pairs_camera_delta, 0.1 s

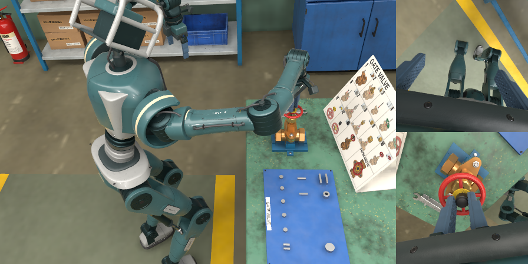R 342 -92 1438, 10 69 72, -69 57 -45, 19. L -79 -332 1582, 9 68 72, 53 58 -62, 110. Base. Camera 1196, -9 -68 -72

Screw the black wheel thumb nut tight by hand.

R: position x=+0 y=+0 z=+1 rotation rx=+2.3 ry=+17.1 rz=+18.1 grip=-19 | L: position x=+0 y=+0 z=+0 | base forward=+0 left=+0 turn_left=+0.0
